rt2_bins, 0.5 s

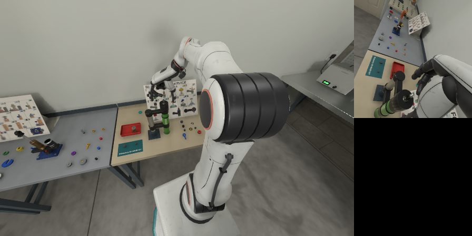R 550 -12 1089, 0 0 -100, 53 85 0, 83, tips 21 3 178, 29 133 180, 7 82 157, -14 57 94, -30 55 84. Base. Head -23 48. Camera 14 125 1521, 62 -26 -74, -39 -92 0

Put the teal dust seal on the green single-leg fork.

0 128 128 128 128 128 128 70 128 121 127 124 134 126 129 122 103 128 128 128 128 128 128 128 128 128 128 128
